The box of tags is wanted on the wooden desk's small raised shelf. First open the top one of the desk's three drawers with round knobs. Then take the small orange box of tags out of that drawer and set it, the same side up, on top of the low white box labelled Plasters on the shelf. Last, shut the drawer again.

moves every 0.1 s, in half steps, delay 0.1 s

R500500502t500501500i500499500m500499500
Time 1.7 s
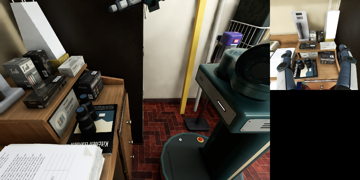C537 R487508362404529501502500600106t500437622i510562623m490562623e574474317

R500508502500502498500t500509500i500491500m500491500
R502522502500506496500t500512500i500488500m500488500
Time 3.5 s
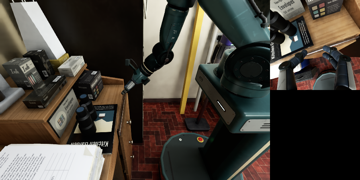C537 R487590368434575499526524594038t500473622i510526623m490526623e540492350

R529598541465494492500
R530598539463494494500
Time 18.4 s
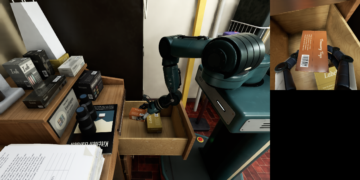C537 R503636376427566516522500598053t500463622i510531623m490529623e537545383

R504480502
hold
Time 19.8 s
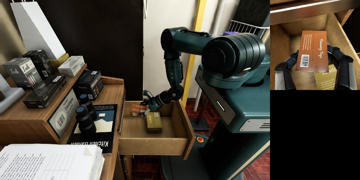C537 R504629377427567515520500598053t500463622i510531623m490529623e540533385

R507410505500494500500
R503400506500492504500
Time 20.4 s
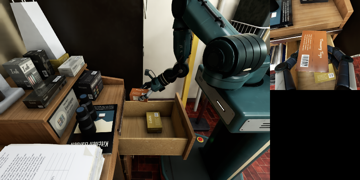C537 R505600378426566510514501599052t500463622i510530623m490529623e546505377

R460408517500490504500e506428427
R450412520500490502500e496440442
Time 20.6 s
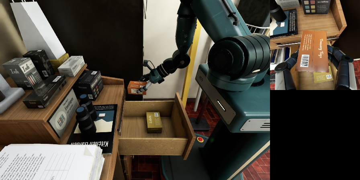C537 R502590379425565507510500600052t500463622i510530623m490529623e547496368

R438418521500490502500e485452457
R430426522500492502500
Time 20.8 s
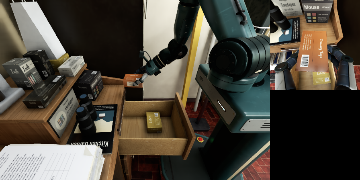C537 R497580381424565504506500600052t500463622i510530623m490529623e547489361

R426432522498492502500
R422434523498490502500
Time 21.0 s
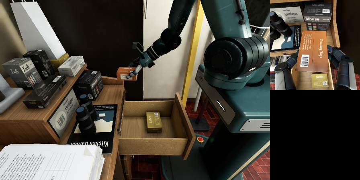C537 R489572383424565502503500600052t500463622i510530623m490529623e545485358

R420436523500490502500
R422438523500492502500
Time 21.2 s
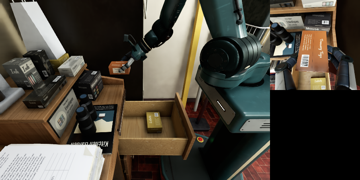C537 R480565385424565499499500600052t500463622i510530623m490529623e542483356

R426442522498492502500
R432446520498492502500
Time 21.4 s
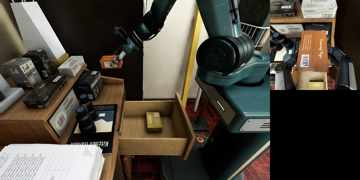C537 R471558388424565497495500600052t500463622i510530623m490529623e540482356

R443454516500494502500
R457462513500496502500
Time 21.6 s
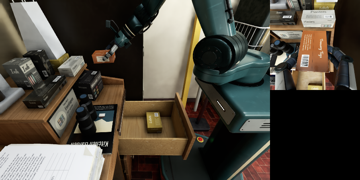C537 R464553390424565494492500600052t500463622i510530623m490529623e537482358

R471472509
R481482508500498502500
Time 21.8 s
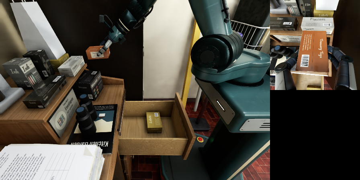C537 R458549391424565493490500600052t500463622i510530623m490529623e535482359

hold
hold
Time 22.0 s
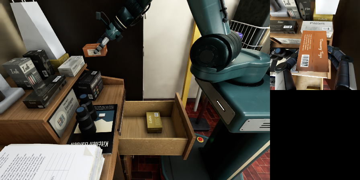C537 R456547392424565492490500599052t500463622i510530623m490529623e534482360

hold
hold
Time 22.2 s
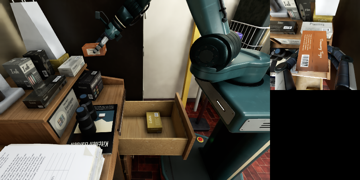C537 R456547392424564492490500599052t500463622i510530623m490529623e534483360

hold
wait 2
R492500501
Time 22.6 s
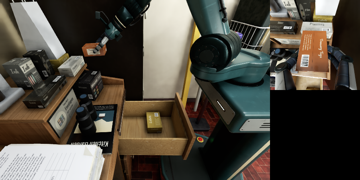C537 R456547392424564492490500599052t500463622i510530623m490529623e534483360

R476500501
R456504501500502500500
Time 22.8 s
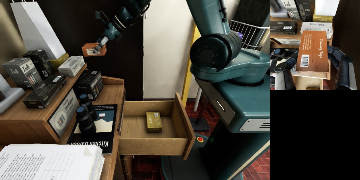C537 R455547392424564492490500599052t500463622i510530623m490529623e534483360

R438506501
R426506500
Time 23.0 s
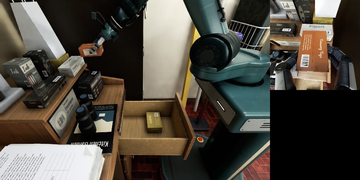C537 R450547392424565493490500600052t500463622i510530623m490529623e531484361

R422506501500504502500
R424508500
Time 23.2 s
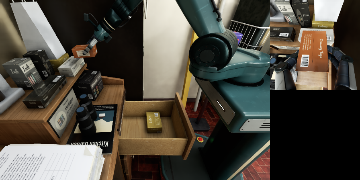C537 R442548392424565493490500600052t500463622i510530623m490529623e526487363

R434510501
R454516501498502502500
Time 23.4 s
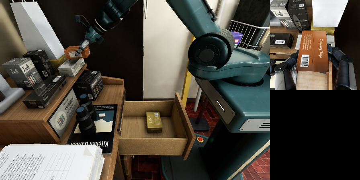C537 R434549392424565494492500600052t500463622i510530623m490529623e521490365

R474524501
R488522501
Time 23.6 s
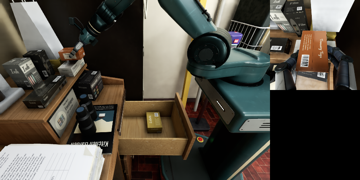C537 R428551392424565494492500600052t500463622i510530623m490529623e517494366

R498516502
R502508502
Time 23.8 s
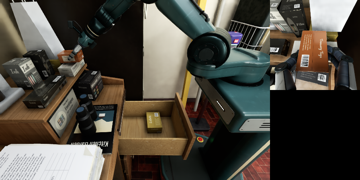C537 R426554392424564494493501600052t500463622i510530623m490529623e515496367

hold
hold
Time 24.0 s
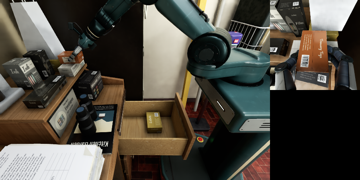C537 R426555392423564494493500600052t500463622i510530623m490529623e515496367

R500500500t500517497i500486497m500486497
Rt500500501i500499500m500499500
Rt500499500i500501500m500501500
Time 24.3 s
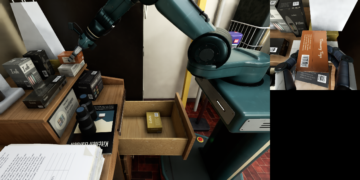C537 R426555392423564494493500600053t500462622i510531623m490530623e515496367

R502500502t500498500i500502500m500503500
R504500502t500498500i500503500m500503500
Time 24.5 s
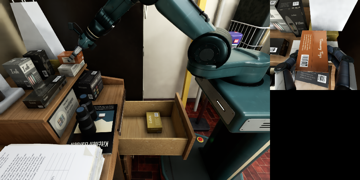C537 R426555392423564494493500600057t500460622i510532623m490531623e515496367

Rt500494500i500510500m500511500
R506498501t500486500i500516500m500517500
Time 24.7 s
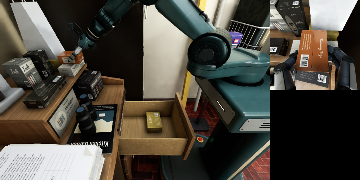C537 R426555392423564494493500600060t500459622i510534623m490533623e515496367

Rt500489500m500514500
R510496501t500496500i500508500
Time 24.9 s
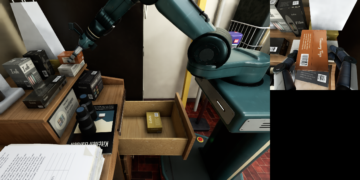C537 R427555392423564494493500600078t500451622i510543623m490543624e515496367

R518494502
R535490504
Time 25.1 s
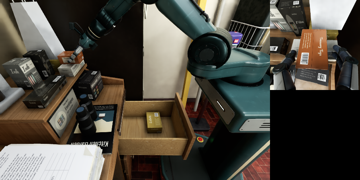C537 R428555392423564494493501600084t500449622i510548623m490548623e516495367

R549486505t500501500
R567490503
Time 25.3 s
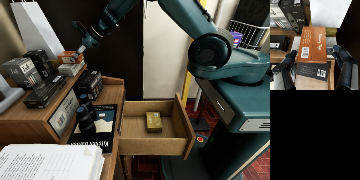C537 R433553392423564494493500600084t500450622i510548623m490548623e519492365

R583496501
R596508498
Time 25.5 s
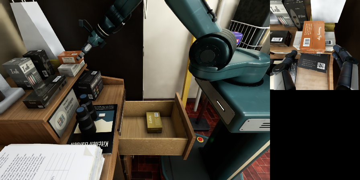C537 R439553392423564494493500600084t500450622i510548623m490548623e522491365

R604520495
R608530492500498498500
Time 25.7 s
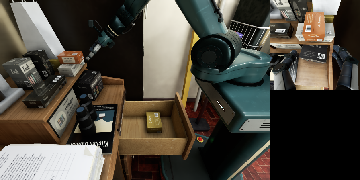C537 R450554392423563494493500600084t500450622i510548623m490548623e527488362

R606534494
R604540497500496498500
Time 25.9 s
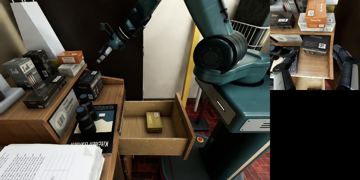C537 R461557391423564494492500600084t500450622i510548623m490548623e533486361

R602544499500494498500
R599548501500492498500
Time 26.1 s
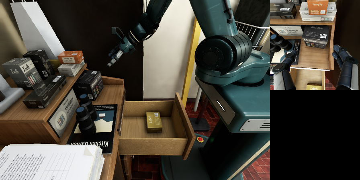C537 R472562390423564493491500600084t500450622i510548623m490548623e537485360

R591548504500492498500
R575542506500492498500
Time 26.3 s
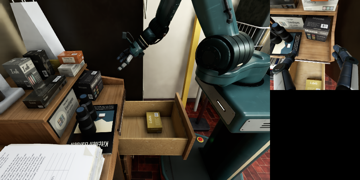C537 R482567390423564491489500599084t500450622i510548623m490548623e541485363

R559534506500494498500
R543524503500496500500
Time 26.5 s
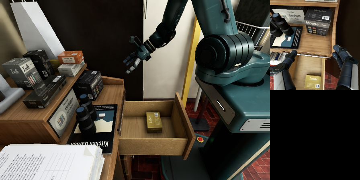C537 R490571391424564490486500599084t500450622i510548623m490548623e544486366

R528516503500496500500
R514508502
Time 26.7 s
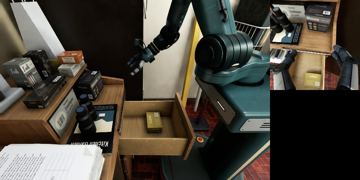C537 R494573391424564489485499599084t500450622i510548623m490548623e545487369

hold
hold
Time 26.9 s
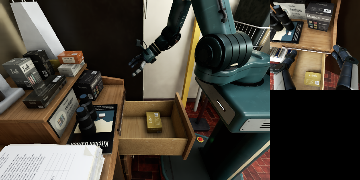C537 R495574391424564488484499599084t500450622i510548623m490548623e546488370

hold
R514506502t500508500i500492500m500492500
R530518503500498500500t500512500i500488500m500489500
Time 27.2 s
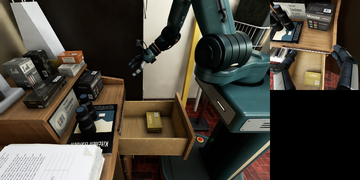C537 R494574391424564488484499599084t500450622i510548623m490548623e546488370

R551532506500494500500i500488500m500489500
R569544509500490500500t500507500i500488500m500489500e533532547
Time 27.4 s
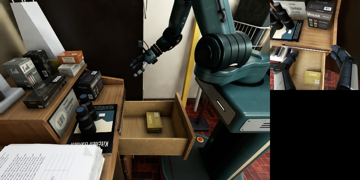C537 R499577391424564487483499599068t500458622i510541623m490541623e548490374

R581554509498488500500t500504500i500488500m500488500e544538552
R590558510500488498500t500504500i500488500m500488500
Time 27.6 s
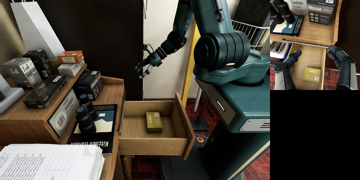C537 R504580392424564485480499598061t500461622i510536623m490537623e551492377

R592560510500488498500t500506500i500488500m500488500
R592560510500488500500t500508500i500488500m500488500
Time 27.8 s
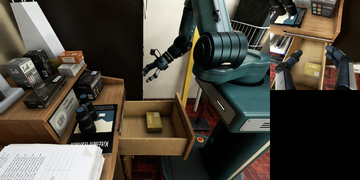C537 R516588393425564481475499597049t500464622i510527623m490528623e559499386

R594560510500490500500t500512500i500489500m500488500
R593558508500490498500t500512500i500494500m500494500
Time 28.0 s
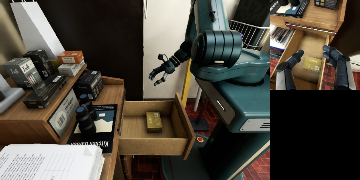C537 R526595394426563478471499596038t500469622i510521623m490521623e567505392

R595556508500492498500t500512500i500496500m500495500e575548544
R595554506500494498500t500504499i500496499m500496499e576544536
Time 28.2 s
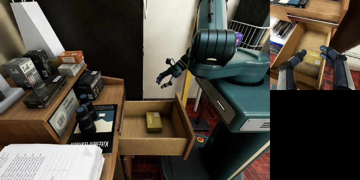C537 R536601394427563475468499595026t500476623i510517623m490517623e575511396

R597552505500494498500t500512495i500489496m500488496e580548531
R599550503t500503499i500498499m500498499e581548521
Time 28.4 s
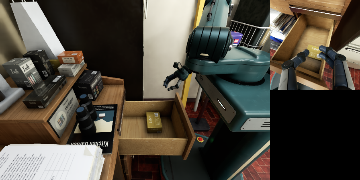C537 R544606395427563475467499594021t500480622i510515623m490516623e580514398

R599546501t500512496i500493497m500493497
R599548499t500498502i500505502m500505502
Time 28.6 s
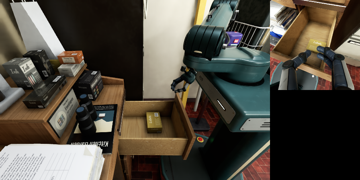C537 R555611395427563474465499594010t500485620i510510621m490510621e589519400

R593556500500498496500t500502500i500499500m500499500
R578566499t500496503i500505502m500505502
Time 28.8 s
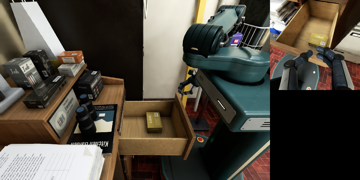C537 R566616395427563474465499594006t500489619i510509621m490509621e597524400

R548576497
R516580496
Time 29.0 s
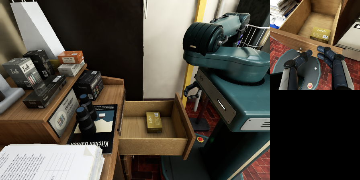C537 R576625394427563473465499594011t500486621i510512622m490512622e605536400

R483564496500498496500
R461542496
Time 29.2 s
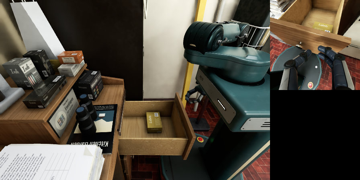C537 R577632394428563473464499593014t500485622i510514623m490513623e605540401

R447520498
R442506500m500501500
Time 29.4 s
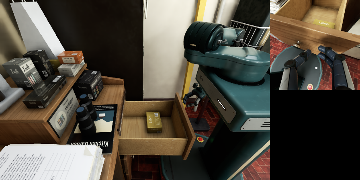C537 R573637393428564472464500593015t500484622i510514623m490514623e603544402

R428498500500502500500i500502501
R407498498i500505502
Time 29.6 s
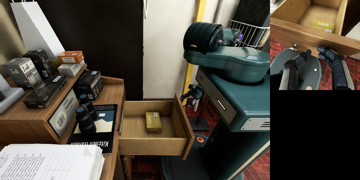C537 R567638394429564472464500593013t500484622i510511621m490514623e600544403

R393498498500504500500i500507503
R385500498500506500500i500508503
